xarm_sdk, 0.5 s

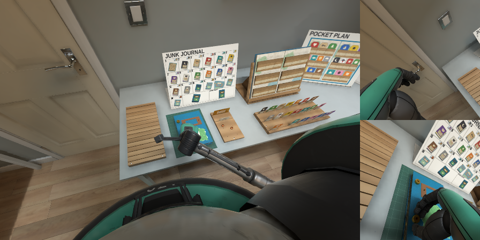R 338 -109 19, 0 -1 -100, 95 -31 0, 17, tips 14 30 124, 24 63 125, 7 62 125, -10 42 57, -22 41 52. L 406 274 507, 0 0 -100, -100 0 0, 96, tips 15 12 123, 21 -106 124, 4 -106 125, -13 -107 122, -28 -104 102. Base. Head -14 54. Camera 83 -18 579, 54 -14 -83, -25 -97 1
right.set_servo_cartesian([337.6, -109.3, 18.5, 179.8, 0.5, 71.7])
right.set_gripper_position(152)
right.move_thumb(13.7, 30.4, 123.9)
right.move_index(24.0, 63.0, 124.9)
right.move_middle(6.6, 62.2, 124.6)
right.move_ring(-9.8, 41.7, 57.4)
right.move_little(-22.2, 41.4, 52.2)
left.set_servo_cartesian([406.2, 273.7, 507.3, 179.9, 0.0, -90.0])
left.set_gripper_position(850)
left.move_thumb(15.1, 12.0, 123.1)
left.move_index(21.1, -105.7, 124.2)
left.move_middle(4.0, -106.2, 125.3)
left.move_ring(-12.5, -106.9, 121.5)
left.move_little(-28.1, -104.4, 102.2)
base.move(0.0, 0.0, 0.0)
head.move(-14.2, 54.3)

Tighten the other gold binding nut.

right.set_servo_cartesian([337.7, -109.6, 19.3, 180.4, 0.0, 130.4])
right.set_gripper_position(187)
right.move_thumb(15.0, 29.0, 123.9)
right.move_index(24.0, 65.0, 124.9)
right.move_middle(6.6, 65.3, 125.5)
right.move_ring(-9.8, 40.6, 64.0)
right.move_little(-20.4, 38.6, 57.8)
left.set_servo_cartesian([406.5, 274.1, 506.9, 179.9, 0.1, -90.0])
base.move(-0.2, 0.0, 0.0)
